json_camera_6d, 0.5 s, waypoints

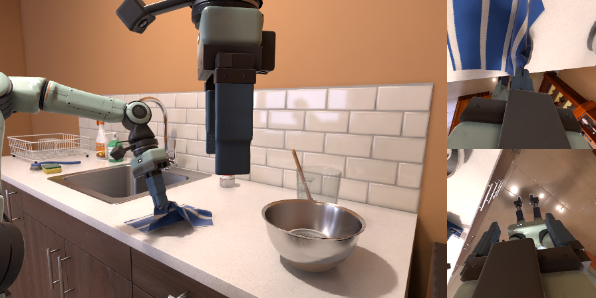R 1 1 280, -1 99 15, 14 15 -98, 94. L -157 128 683, 30 95 -11, 71 -30 -63, 2. Camera 317, 1 -99 -15
{"right": {"position": [0.001, 0.001, 0.280], "rotation": [0.991, -0.012, 0.135, 0.135, 0.150, -0.979], "gripper": 0.094}, "left": {"position": [-0.157, 0.128, 0.683], "rotation": [0.631, -0.112, 0.768, 0.714, -0.304, -0.631], "gripper": 0.002}}

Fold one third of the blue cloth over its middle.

{"right": {"position": [0.001, 0.001, 0.281], "rotation": [0.991, -0.012, 0.135, 0.135, 0.151, -0.979], "gripper": 0.094}, "left": {"position": [-0.107, 0.183, 0.645], "rotation": [0.631, -0.108, 0.768, 0.775, 0.032, -0.631], "gripper": 0.000}}
